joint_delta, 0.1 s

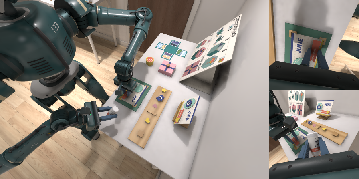R joints 18 44 -48 136 24 -44 21, 389 -30 105, 58 70 -42, 77 -64 0, 29. L joints 81 40 -101 120 76 -79 -8, 355 125 29, 0 0 -100, -100 -1 0, 22. Torso joints 364. Base. Camera 589 -162 634, -28 46 -84, 86 50 -2

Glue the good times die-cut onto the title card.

R500500500500500500500499 L497501498499497502499499 B500500500
